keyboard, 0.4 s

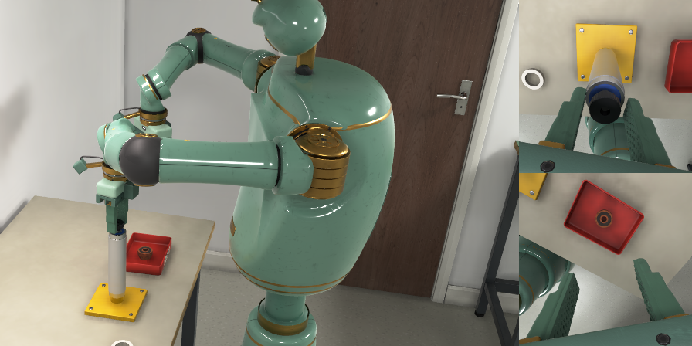R -199 784 1615, 0 100 0, -61 0 79, 54. L -246 832 1401, 0 100 0, 31 0 95, 38. Base. Camera 1056, 4 43 90, 100 -9 0

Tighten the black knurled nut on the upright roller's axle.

L> f1 q49 x38
